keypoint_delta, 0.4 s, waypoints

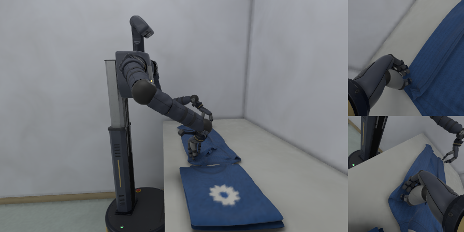R 91 429 882, -1 100 2, -23 -2 97, 13, tips 15 33 125, 20 61 125, 3 61 125, -12 61 122, -27 64 109. L 260 403 1424, 2 100 0, -95 2 32, 13, tips 15 -33 124, 22 -61 125, 4 -61 126, -13 -62 122, -28 -63 109. Base. Camera 447, 0 23 97, 100 2 0

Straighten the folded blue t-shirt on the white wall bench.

R500501500501500495499500504t500498500i501501500m501501500 L508526501496500503503500497t500500500i500500500m500500499r500500500l500500500 B500500500
